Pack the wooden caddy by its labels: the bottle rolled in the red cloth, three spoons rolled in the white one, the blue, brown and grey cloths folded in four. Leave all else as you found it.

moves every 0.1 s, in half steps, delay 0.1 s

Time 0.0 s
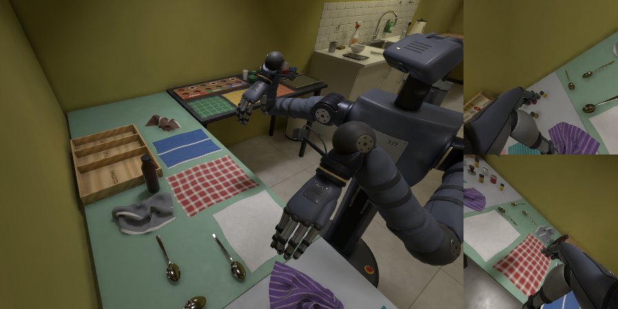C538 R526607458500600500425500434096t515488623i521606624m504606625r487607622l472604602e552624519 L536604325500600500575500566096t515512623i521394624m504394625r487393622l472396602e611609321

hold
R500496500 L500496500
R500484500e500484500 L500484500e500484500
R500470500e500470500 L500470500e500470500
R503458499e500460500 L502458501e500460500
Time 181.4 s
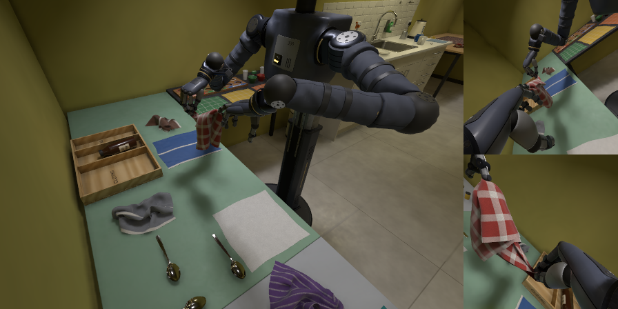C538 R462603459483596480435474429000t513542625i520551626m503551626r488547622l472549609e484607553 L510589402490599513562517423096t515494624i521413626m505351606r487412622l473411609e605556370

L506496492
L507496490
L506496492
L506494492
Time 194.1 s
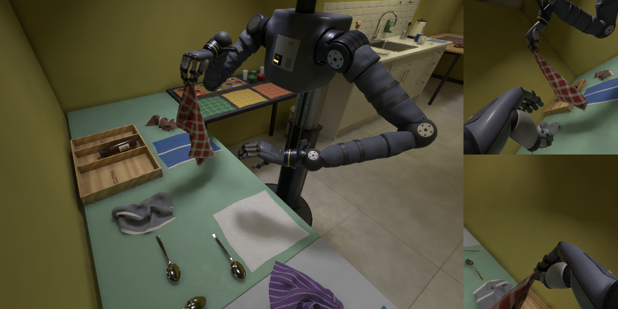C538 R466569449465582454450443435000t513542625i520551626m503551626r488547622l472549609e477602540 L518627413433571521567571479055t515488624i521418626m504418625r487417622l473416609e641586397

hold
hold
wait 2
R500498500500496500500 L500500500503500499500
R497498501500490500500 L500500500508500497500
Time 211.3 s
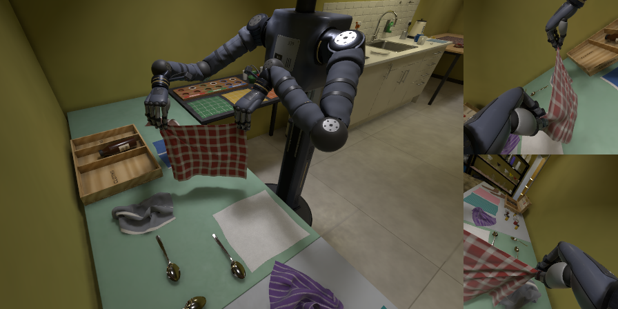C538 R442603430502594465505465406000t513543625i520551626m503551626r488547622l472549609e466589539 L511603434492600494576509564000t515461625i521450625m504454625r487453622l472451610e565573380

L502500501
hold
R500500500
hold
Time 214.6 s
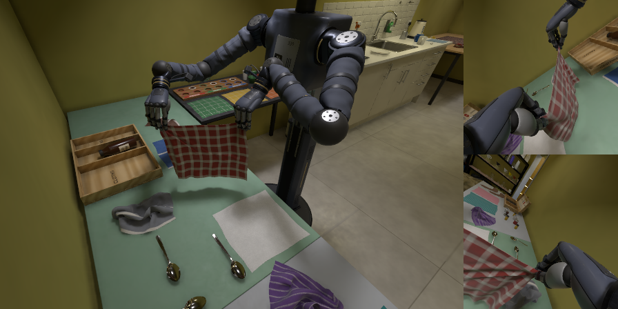C538 R442603429502594465505465406000t513543625i520551626m503551626r488547622l472549609e466589538 L511603434493600495576509564000t515460625i521450626m504454625r487453622l472451610e565572380

R517508473500498500500 L509506491506500492500e515486488
R521510464500496500500 L512510490509500491500e521486486
R526510459500494500500 L512510490509500491500e523488487
R526510459502494501500 L514510490507500490500
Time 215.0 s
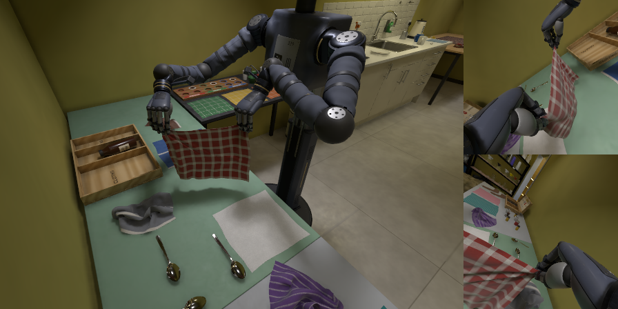C538 R446605423503594466507465406000t513543625i520551626m503551626r488547622l472549609e467589532 L514605432499600499576501565000t515460625i521450626m504454625r487453622l472451610e569569377

R525510461 L514510491507500490500
R524510463500496500500 L514510491509500491500
R525510461 L512510490510500489500
R525510461500496500500 L512510490508500489500
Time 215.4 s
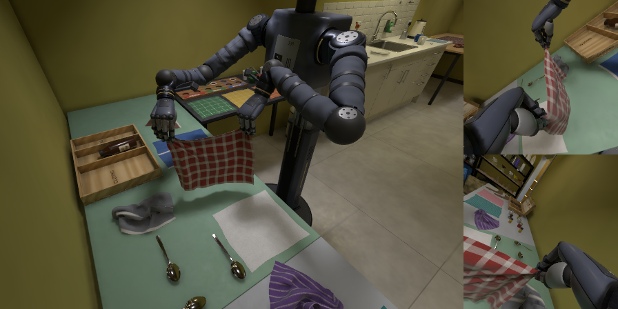C538 R452608413504594466510466406000t513543625i520551626m503551626r488547622l472549609e469589524 L517607430508599507576490565000t515460625i521450626m504454625r487453622l472451610e574568375

R525510461499494502500 L512510490507500490500
R525510461 L514512491509500491500
R525510461500496500500 L514512491509500491500
R524510463500496500500 L514510491507500490500
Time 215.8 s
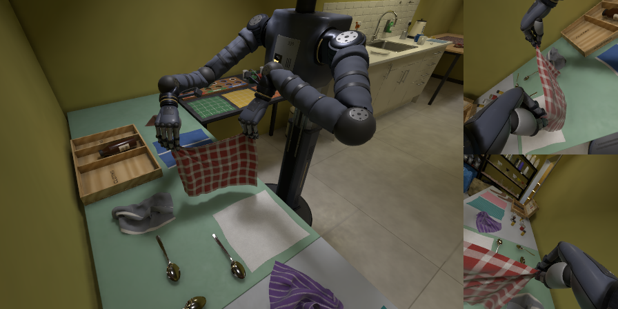C538 R457610405505594466513466407000t513543625i520551626m503551626r488547622l472549609e472589516 L520610429514598512575481564000t515460625i521450626m504454625r487453622l472451610e580568373

R524510463500496500500 L513510489507500490500
R525512461500496500500 L512510490509500491500
R525510461500496500500 L512510490507500490500
R524510463500496500500 L514512491507500490500
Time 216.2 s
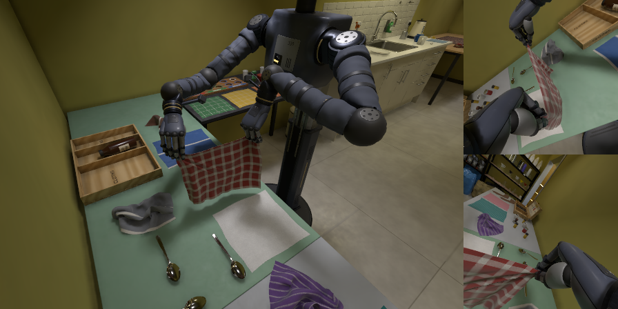C538 R462612397506594467517466407000t513543625i520551626m503551626r488547622l472549609e476587508 L523612427521596518573472563000t515459625i521450626m504454625r487453622l472451610e584567372

R520510465500496500500 L513510493507500490500
R518508471499496502500e509488473 L510508494506500492500
R514504478e503486481 L507506495505500494500
R510504485498498499500e500488487 L505504496
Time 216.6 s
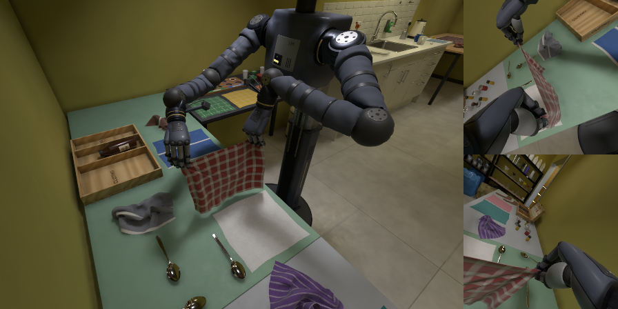C538 R467614389507594467520466408000t513543625i520551626m503551626r488547622l472549609e478585502 L525614425527593523571464561000t515459625i521449626m504454625r487453622l472451610e588567372

L503502499501500498500
R500500500500500500500
hold
hold
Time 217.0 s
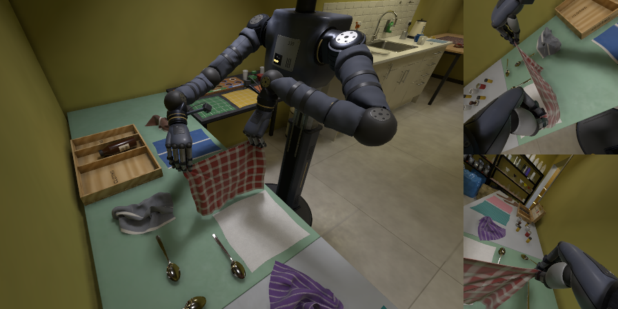C538 R468615388507594467520466408000t513543625i520551626m503551626r488547622l472549609e478584501 L526614425529593524570463561000t516459625i521449626m504454626r487453622l472451610e588567372

hold
hold
hold
R498508504 L499510506500498500500
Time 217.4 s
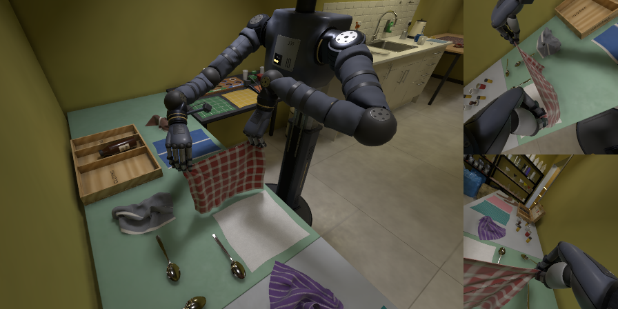C538 R468615388507594467520466408000t513543625i520551626m503551626r488547622l472549609e478584501 L526614425529593524570463561000t516459625i521449626m504454625r487453622l472451610e588567372

R497518510500498500500 L498520512
R495528518500496500500 L497528519500496500500
R492534523500496500500 L496534525500492500500
R491538527500496500500 L495538527499492502500
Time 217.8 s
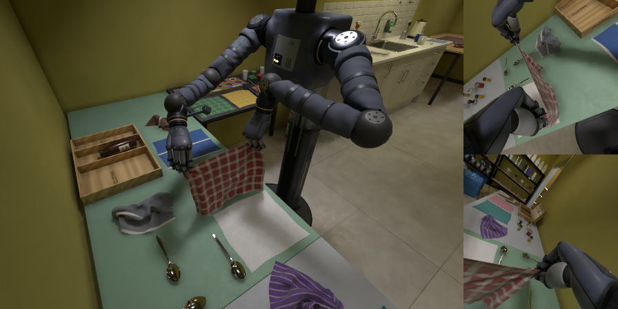C538 R467619391508594467522466408000t513543625i520551626m503551626r488547622l472549609e478587504 L525619428528593525568463563000t516459625i521449626m504454625r487453622l472451610e585571374

R490536528 L494538529499492502500
R490534528500498500500 L491534529499494502500e475524514
R489532530 L491532531498494504500e471524516
R486530531502500501500 L488530532495494504500e469528520
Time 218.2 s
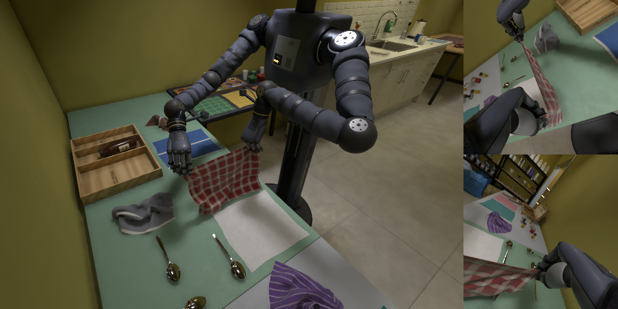C538 R465627397509594467524466409000t513543625i520551626m503551626r488547622l472549609e478591509 L523627434525593526565464566000t516459625i521449626m504454625r487453622l472451610e580577377

R485530533 L487530534495494504500e467530524
R487528534 L486530536495494504500
R484530535502500501500 L488530536496494503500
R485528533 L486528536496494503500
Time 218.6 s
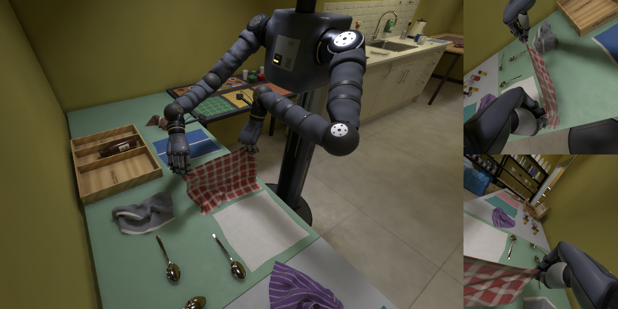C538 R462634404508594468523467409000t513543625i520551626m503551626r488547622l472549609e478595515 L520634441521595524563468571000t516459625i521449626m504454625r487453622l472451610e572584383

R484530535 L486528536495494504500
R484528535502500501500 L486528536495494504500
R482528534 L484528535495494504500
R483528532 L484530535496494503500
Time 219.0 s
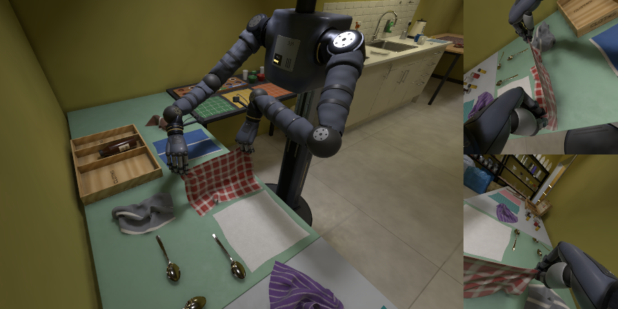C538 R458641413507595469524468408000t513543625i520551626m503551626r488547622l472549609e478597521 L516641450517596521560473575000t516459625i521449626m504454625r487453622l472451610e566591390

R485530533503500499500 L484530535496494503500
R485532533 L487530534495496504500e474520532
R483530532502502501500 L487530534496496503500e477518531
R483532532 L485530533498496504500e480520535
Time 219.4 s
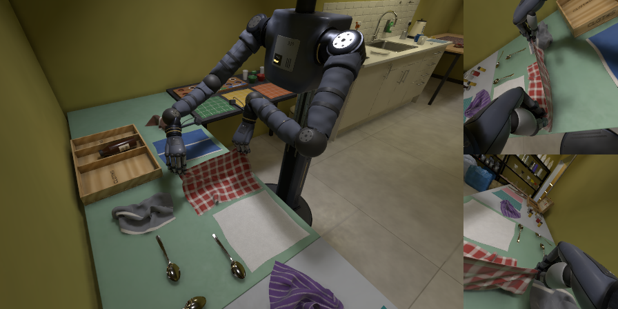C538 R455647419507595470523469408000t513543625i520551626m503551626r488547622l472549609e478600525 L513647457515597519558476578000t516459625i521449626m504454625r487453622l472451610e560596398

R486532531502502501500 L485530533498496504500e481520535
R486530531 L488530532496496503500
R486530531502502501500 L486530531496496503500
R485532533 L486530531496496503500
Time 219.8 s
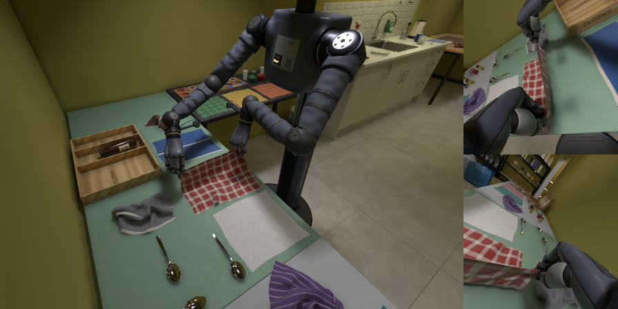C538 R451654426506596471522471407000t513543625i520551626m503551626r488547622l472549609e479602529 L510654464512598517556479580000t516459625i521449626m504454625r487453622l472451610e556600406

R484530530503502499500 L485530533496496503500
R482530529 L483530532496496503500
R482530531502500501500 L483530532496496503500
R482530531502502501500 L482530531495498504500
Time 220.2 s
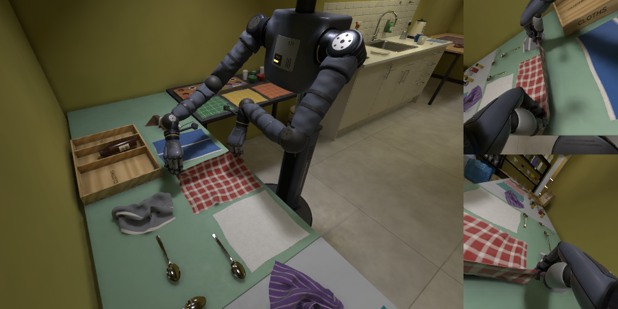C538 R448661433506596473521472406000t513543625i520551626m503551626r488547622l472549609e480603531 L506661471510598515554482582000t516459625i521449626m504454625r487453622l472451610e553604415

R480530530502504501500 L482530531495498504500e481508540
R480530530502504501500 L483528532495500504500e480506542
R482530531 L482526531493500505500e482506543
R483526527502502501500 L482526529493500505500e488508541
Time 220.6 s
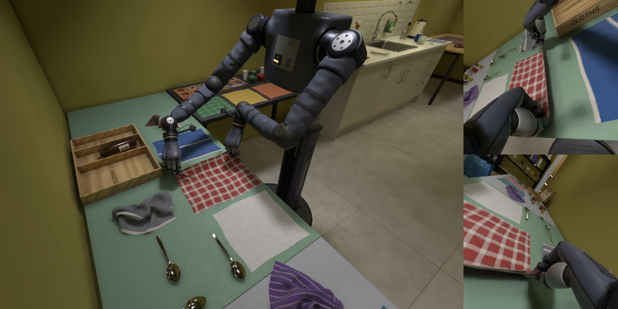C538 R443669441505596474519473406000t513543625i520551626m503551626r488547622l472549609e480604533 L501669478507599510553488584000t516459625i521449626m504454625r487453622l472451610e549606424

R485522524502502501500 L484522526e500514538
R489516517502502501500 L490516520498500504500e508516531
R494510512 L494510512496500503500e509512523
R497504505
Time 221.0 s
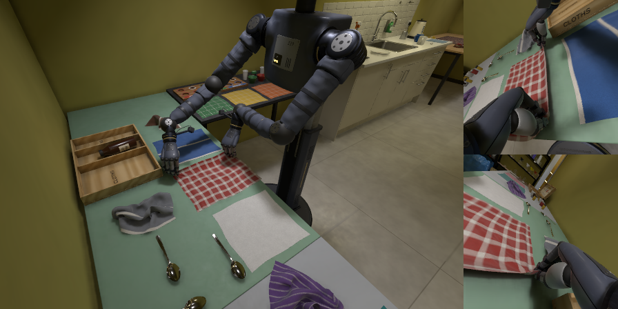C538 R440672445504597474518474405000t513543625i520551626m503551626r488547622l472549609e480604533 L499672482505600508554491584000t516459625i521449626m504454625r487453622l472451610e550609431

L500502500
hold
hold
hold
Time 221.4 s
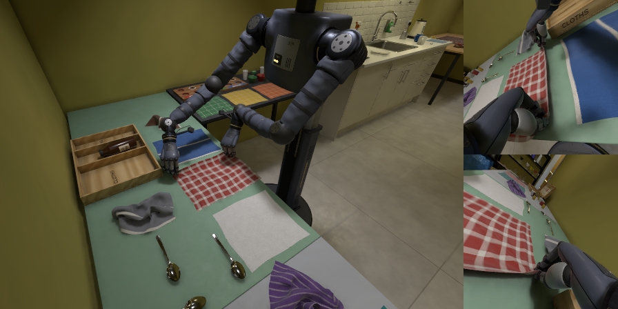C538 R440673445504597475518474405000t513543625i520551626m503551626r488547622l472549609e480604533 L499673483505600507554492584000t516459625i521449626m504454625r487453622l472451610e550609432

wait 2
R500500500
R499500502t503514494i500491496m501497497r499503500l499503500 L500500504t501486494i499509496m500500498r500497500l499497500
R500500504t503499499i501506501m501508500r500508500l498510501 L501500507t500500498i500496500m499488501r500492500l498488501e509510509
R501500507t502483500i501516500m501514499r499519501l499521501 L501500507t499515500i500483500m499480502r499482500l499478501e514514512
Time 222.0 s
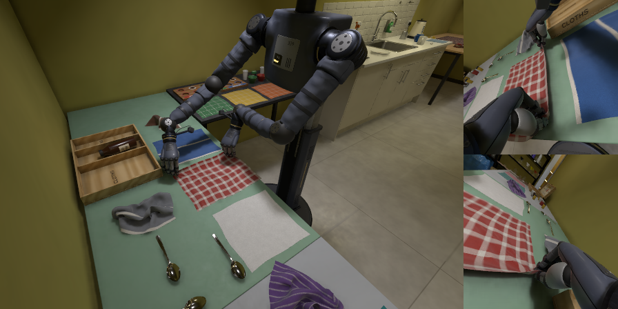C538 R440673446504597475518474405000t513543624i521553626m504553625r487550622l471553610e480604534 L499673483505600507554492584000t516459624i521448626m504451625r487450622l471447610e551610433

R500500509t502478500i500518500m500517500r500519500l500518500 L499498506t499520501i500480500m500478502r500481500l499479500e512510511
R499500506t500480500i500518499m500514500r501513499 L498498508t499518501i500483499m500487499l502487499e511508510
R499500506t500491500i500508499r501509499l501507499 L499500506t500509500m500492499r501491500l502494499e511508510
Rl501505499 Li500498500m500496499l501497499
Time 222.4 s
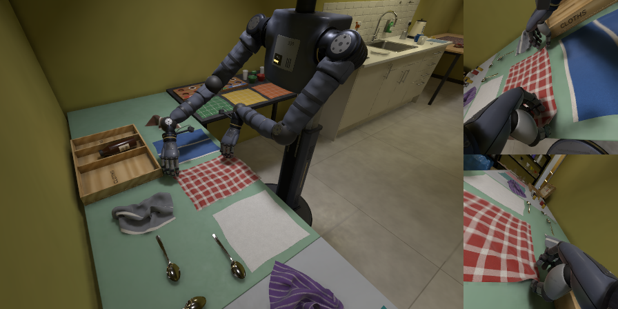C538 R440673448504597475518474405036t515521624i521573625m504572625r488571621l472572610e480604535 L498673485505600507554492584035t515479625i521427625m504429625r488429622l473426610e553612435

hold
hold
hold
R498496508 L497498510
R496490516 L495494518e504506522
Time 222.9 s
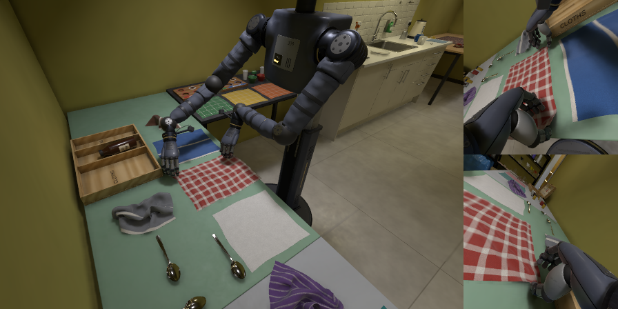C538 R440673448504597475518474405036t515521624i521572625m504572625r488573621l472575609e480604536 L498673485505600507554492584037t515479624i521428626m504428625r488428622l472425609e553612436

R495482522 L494490524e510510528
R498476521 L494486524e503506524
R498474517 L496480516
R500470509 L495474504
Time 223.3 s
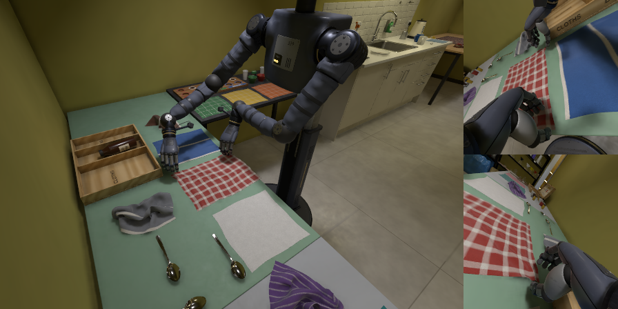C538 R439668452504597475518474405036t515521624i521572625m504572625r488573621l472575609e479604543 L497670490505600507554492584037t515479624i521428626m504428625r488428622l472425609e554613441

R502468505 L496470500
R503466504e488488523 L498466499
R503466504 L498464499
R501468503 L496466498
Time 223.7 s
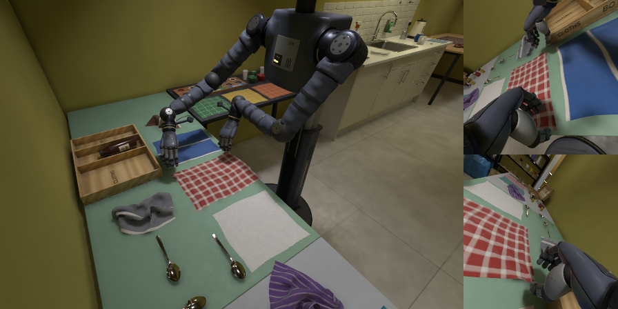C538 R439660454504597475518474405036t515521624i521572625m504572625r488573621l472575609e477602548 L496662490504600507554492584037t515479624i521428626m504428625r488428622l472425609e552612440

R500476500 L496474498
R498484499 L496482498
R500492500 L498490499
hold
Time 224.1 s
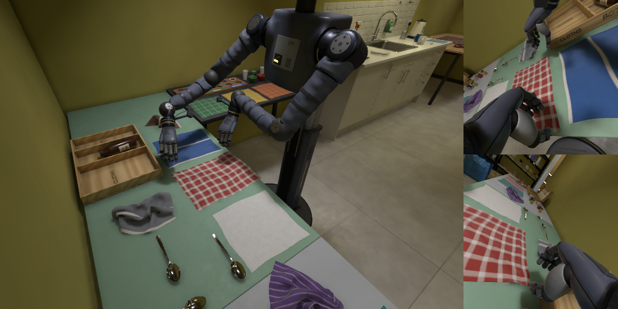C538 R439657454504597475518474405036t515521624i521572625m504572625r488573621l472575609e476601549 L495658490505600507554492584037t515479624i521428626m504428625r488428622l472425609e551611440

hold
hold
R501484507501508498500t500492500i500508500m500508500r500508500l501506500 L500490487500502500500
R502466517503516499500t500485500i500515500m500515500r500514500l500515500 L500478473499506502500
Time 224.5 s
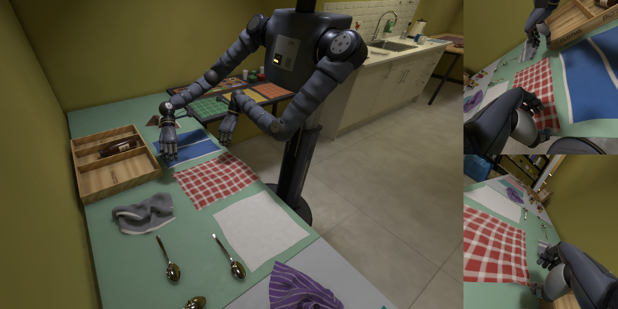C538 R439654455504597475514475404044t515517625i521577625m504577625r488577622l473578609e476601551 L495656488504600507555492583037t515479624i521428626m504428625r488428622l472425609e551611439

R503446529504522500500r500513500l500513500 L501466460496508503500t500499500e495488453
R505434534505528498500 L502458449496510503500
R504430536505532498500l500502500 L502454445495510504500
R502434535504532500500 L502456445495510504500
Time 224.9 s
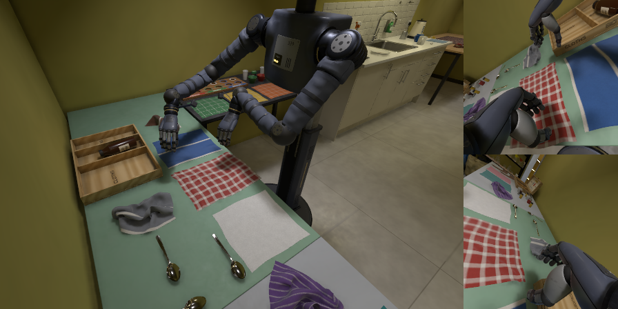C538 R439642462500598478496478403065t515507624i521587625m504587625r488587622l472590609e475596565 L495648478502600504560495580036t515478624i521428626m504428625r488428622l472425609e551608428

R499440533505532498500 L504460445496512503500
R495446531505532498500 L505462446496512503500
R489456530507532499500 L505464446496512503500e507476443
R485466528507532499500 L507468447497512501500e512474443
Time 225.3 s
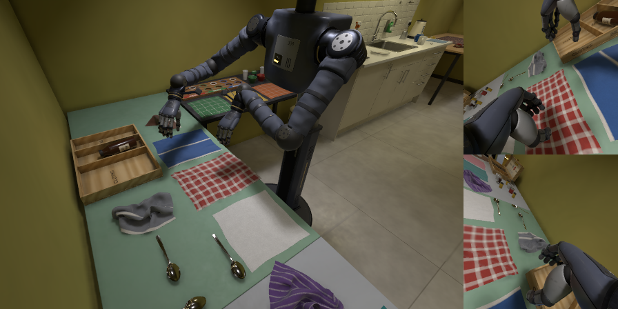C538 R438630469495598483472482406066t515506624i521587625m504587625r488587621l472590609e475593574 L496640466500600501567499574036t515478624i521428626m504428625r488428622l472425609e553604415

R484470526506532501500 L509470448497514501500e519474442
R484472526506532501500 L509472448500516500500
R483472525506532501500 L510472447500516500500
R483472525506530501500 L510470447500514500500
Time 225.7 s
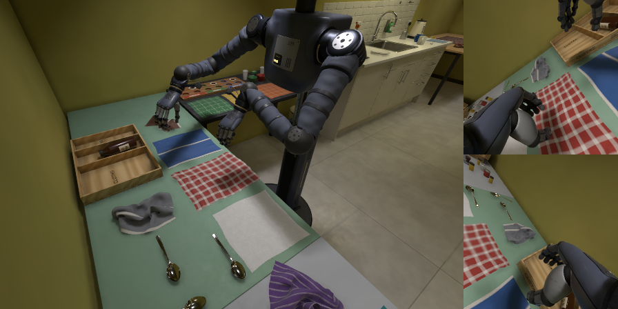C538 R434623475491599489449486415066t515506624i521587625m504587625r488587621l472590609e476592576 L498633454500600500576500566036t515478624i521428626m504428625r488428622l472425609e558598402

R481474524506530501500 L511472449500514500500
R480474526508532502500 L511472449500516500500
R481474524508532502500 L512474447500516500500e537462447
R479476523508532502500 L512474447500514500500e538460448
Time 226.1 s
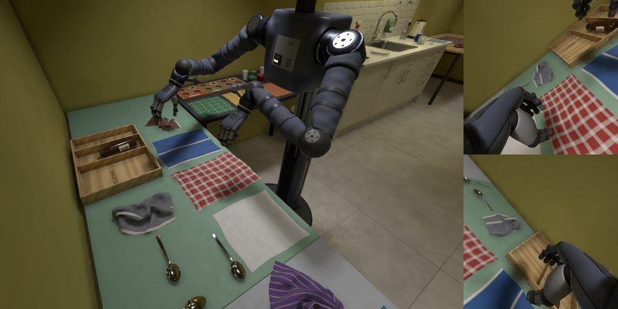C538 R429617482488599498428490431066t515506624i521587625m504587625r488587621l472590609e475592575 L501626441500600500583500555036t515478624i521428626m504428625r488428622l472425609e566591390

R477478522508530502500 L512474447500516500500
R476480524506530501500 L512474447500516500500
R475480523505532503500 L513476450500516500500
R473482522508532502500 L513478450500514500500
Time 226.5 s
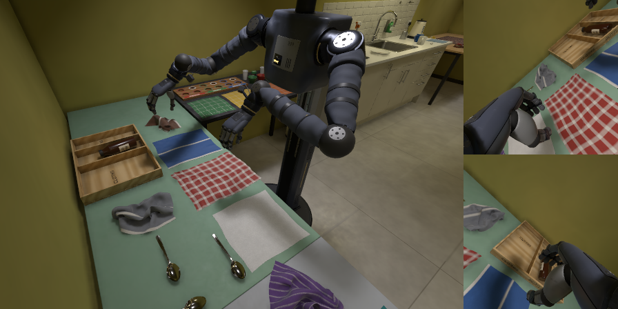C538 R423612487487599505414491450066t515506624i521587625m504587625r488587621l472590609e473592571 L504621430500600500590500544036t515478624i521428626m504428625r488428622l472425609e577582380

R471484521508532502500 L513478448500514500500
R471484521508532502500 L515480449500516500500
R469486520508530502500 L515482449500516500500
R467488519508530502500 L515482449500516500500
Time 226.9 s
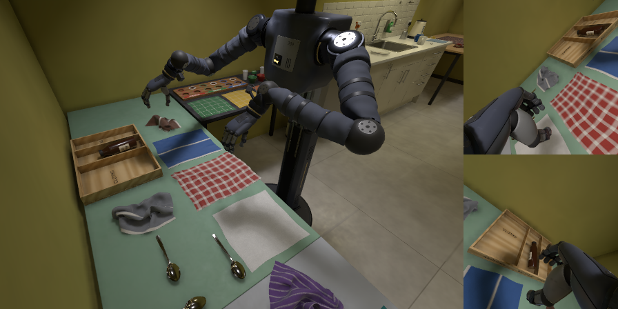C538 R417609492488598513405493469066t515506624i521587625m504587625r488587621l472590609e470591565 L507617420500600500594500535036t515478624i521428626m504428625r488428622l472425609e590574374

R466490518506532501500 L517484450500516500500e558454483
R464490517505532503500 L519484451500514500500
R462492516507530504500 L519486451500514500500
R460494515508530502500 L519488451501514498500
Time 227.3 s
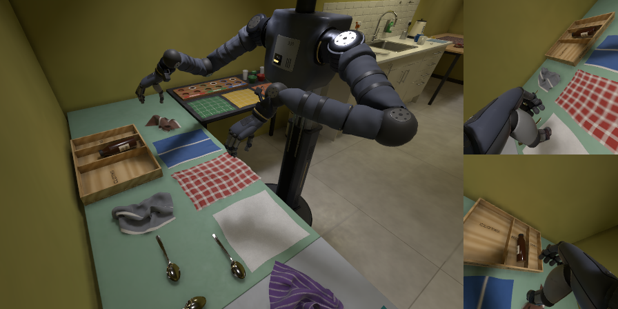C538 R409607496491597520401492492066t515506624i521587625m504587625r488587621l472590609e468589559 L510613409500600500597500524036t515478624i521428626m504428625r488428622l472425609e603565371

R463496515506528501500 L519490456500514500500
R467498512506524501500 L518492462500512500500
R473498508504518502500 L512496472500508500500
R481498506504512502500 L507496481502506501500
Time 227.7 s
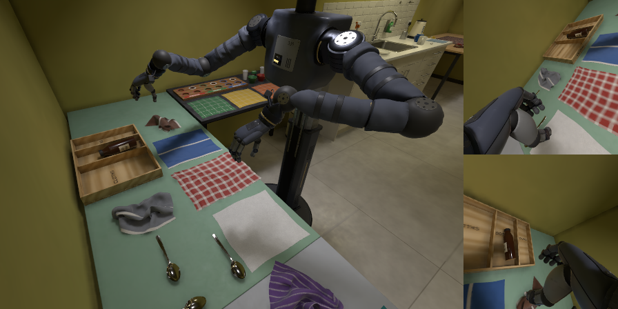C538 R402607499494597525401492510066t515506624i521587625m504587625r488587621l472590609e465587552 L514612401500600500599500515036t515478624i521428626m504428625r488428622l472425609e612559371

R491500504502506501500 L505498491
hold
R500500500
hold
hold
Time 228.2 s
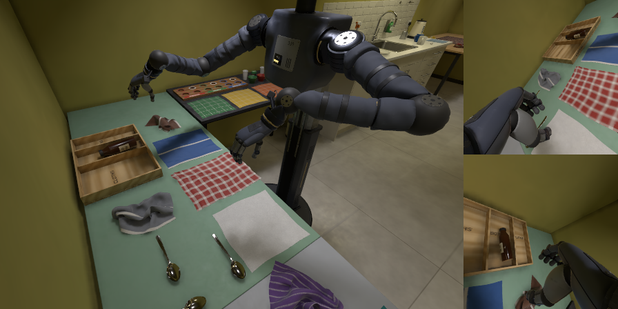C538 R401607499495596526401491513066t515506624i521587625m504587625r488587621l472590609e465587551 L515612400500600501599500513036t515478624i521428626m504428625r488428622l472425609e613558371

hold
R500502500 L500504500
R500512500e496508503 L500514500e500510500
R500528500e496524503 L500526500e500526500
R499540502e499538502 L500538500e500538500
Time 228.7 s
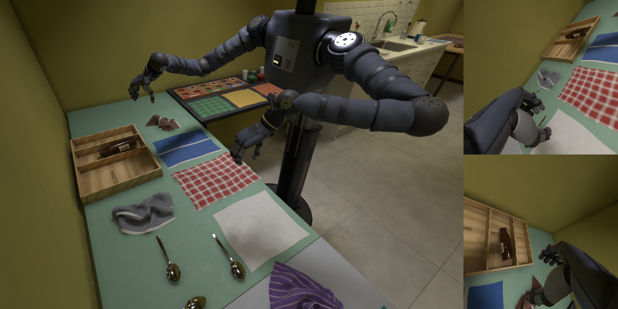C538 R401610499495596526401491513066t515506624i521587625m504587625r488587621l472590609e465589551 L515615400500600501599500514036t515478624i521428626m504428625r488428622l472425609e613561371

R500550500e502544501 L500550500e500544500
R500552500e503546499 L500552500e500546500
R502544501e501544498 L500544500e500542500
R502540501e500542500 L500540500e500542500
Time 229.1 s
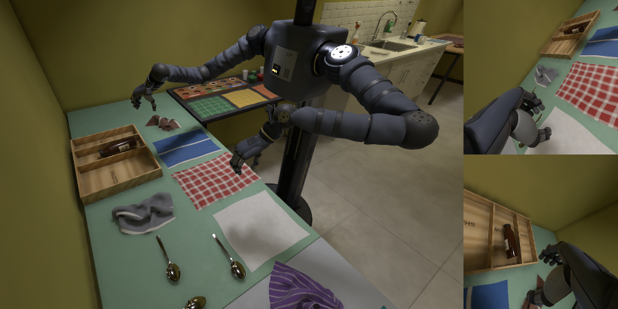C538 R401622499495596526401491513066t515506624i521587625m504587625r488587621l472590609e465599551 L514627400500600501599500514036t515478624i521428626m504428625r488428622l472425609e613571371

R500540500e500540500 L502540501e500542500
R500540500e498538499 L502540501e500540500
R500540500e498540499 L500540500e500540500
R500542500e500542500 L500542500e498542499
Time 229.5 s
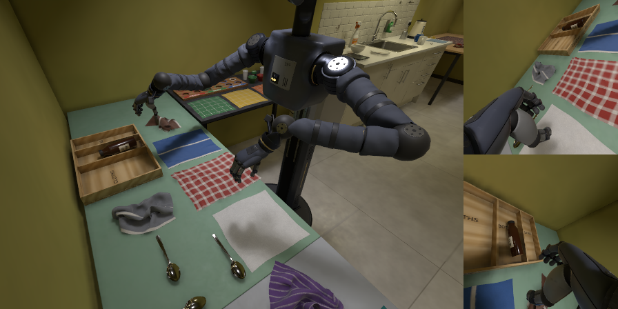C538 R401630499495596526401491513066t515506624i521587625m504587625r488587621l472590609e465608551 L515635400500600501599500514036t515478624i521428626m504428625r488428622l472425609e613580371

R500540500e501542498 L500540500e500542500
R500538500e501540498 L500538500e500540500
R500532500e498536499 L500532500e498536499
R500520500e496526498 L500520500e498528499
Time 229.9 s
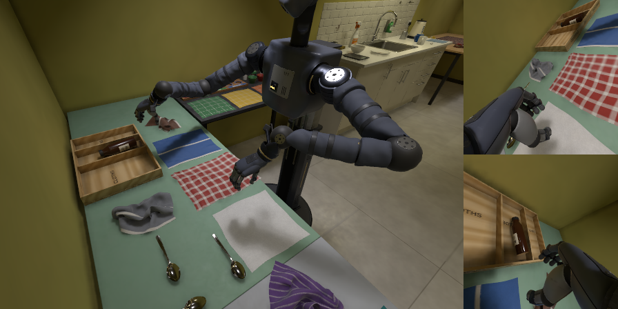C538 R401638499495596526401491513066t515506624i521587625m504587625r488587621l472590609e465617551 L515643400500600501599500514036t515478624i521428626m504428625r488428622l472425609e613589371

hold
hold
hold
R502502501
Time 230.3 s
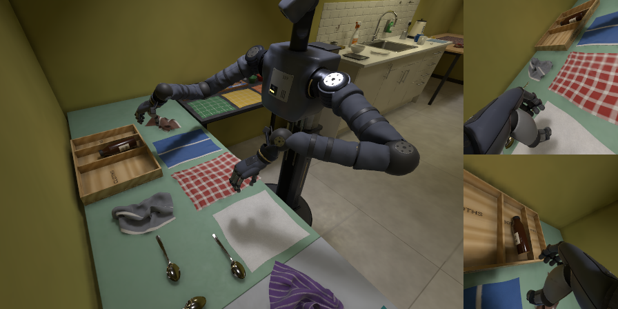C538 R401639499495596526401491513066t515506624i521587625m504587625r488587621l472590609e465618551 L515644400500600501599500514036t515478624i521428626m504428625r488428622l472425609e613590371

hold
R500504500 L500504500
R500514500e498516499 L500514500e498516499
R500528500e498530499 L500528500e498532499
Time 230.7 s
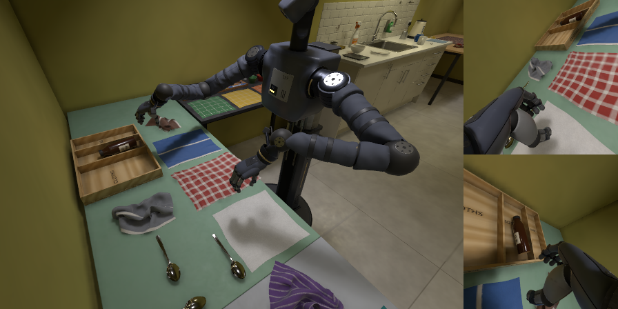C538 R401641499495596526401491513066t515506624i521587625m504587625r488587621l472590609e465620551 L515645400500600501599500514036t515478624i521428626m504428625r488428622l472425609e613591371

R500536500e498536499 L500536500e500538500
R500530500e500530500 L500530500e500530500
R500516500e500518500 L500516500e500516500
hold
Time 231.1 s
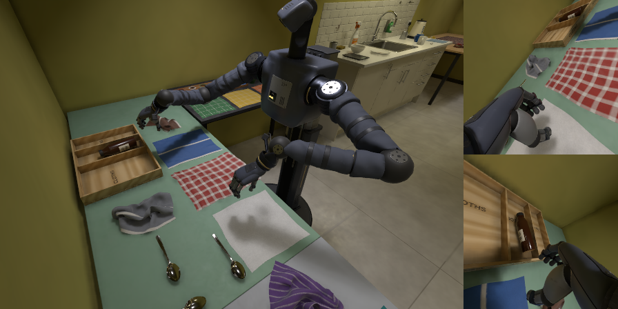C538 R401647499495596526401491513066t515506624i521587625m504587625r488587621l472590609e464626551 L514652400500600501599500513036t515478624i521428626m504428625r488428622l472425609e613598371

hold
hold
hold
R492500503496504503500t500502500i500498500r500498500l500498500
R482500504490510506500t500508500i500495500m500498500
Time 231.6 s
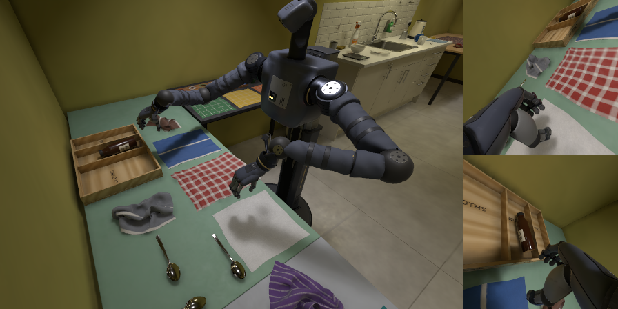C538 R401647499495596526401491513066t515506624i521587625m504587625r488587621l472590609e464626551 L515652400500600501599500514036t515478624i521428626m504428625r488428622l472425609e613598371

R472500506484514510500t500503500i500498500m500499500r500499500
R466500505477516513500t499500500m500499500
R463500506476518515500t500497500
R464502504476518515500
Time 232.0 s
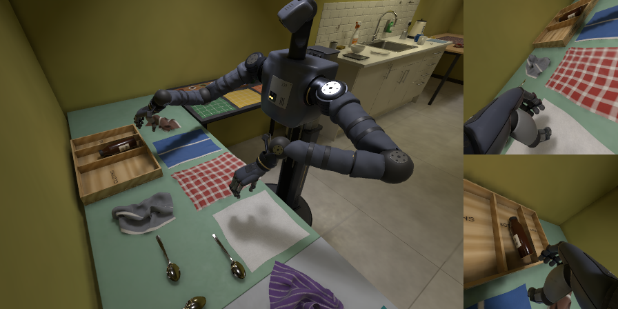C538 R394647499489599513404486526061t515510624i521585625m504586625r488586621l472588609e465627551 L515652400500600501599500514036t515478624i521428626m504428625r488428622l472425609e613598371

R464502504476518515500
R467502503477518513500
R468504501477518513500
R467504499476518515500
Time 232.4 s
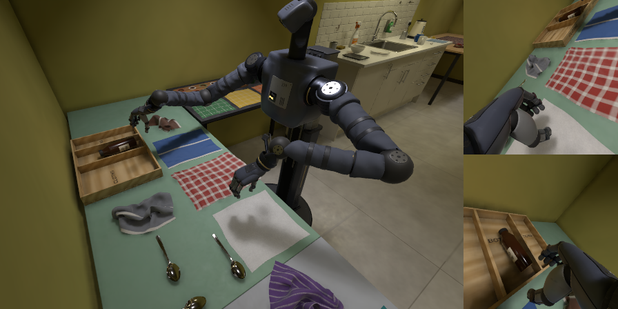C538 R385647499479598496412482544062t515508624i521585625m504586625r488586621l472588609e466629550 L515652400500600501599500514036t515478624i521428626m504428625r488428622l472425609e613598371

R467504499476518515500
R469504499476518515500
R470506498476518515500
R471508496477518513500
